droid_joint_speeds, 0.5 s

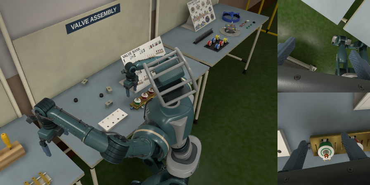R joints 84 68 -79 122 91 -96 67, 373 -281 911, -1 0 -100, -22 -98 1, 69. L joints -9 136 19 79 134 -102 6, 395 427 1188, 0 0 -100, 0 -100 0, 110. Torso joints 324. Base. Camera -177 885 2039, 29 -69 -66, -92 -39 0

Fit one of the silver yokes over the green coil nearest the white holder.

[0.04, -0.82, -0.05, -0.86, -0.13, -0.01, 0.04, 0.38, 0.00, 0.00, 0.00, -0.01, 0.00, -0.01, 0.00, 0.00, -0.003, 0.000, 0.000, 0.000]
